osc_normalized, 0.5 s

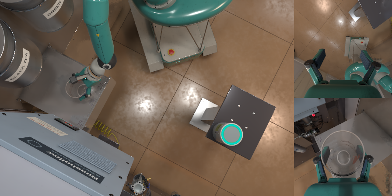R 378 -609 93, 20 -74 -64, -96 -26 0, 76. L 534 318 261, 0 0 -100, 0 -100 0, 96. Camera 585 -348 1228, -7 1 -100, 29 96 -1

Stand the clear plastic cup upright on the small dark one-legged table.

[0.034, 0.096, 0.150, -0.004, -0.010, 0.027, -0.53, 0.000, 0.000, 0.000, 0.000, 0.000, 0.000, -1.00]
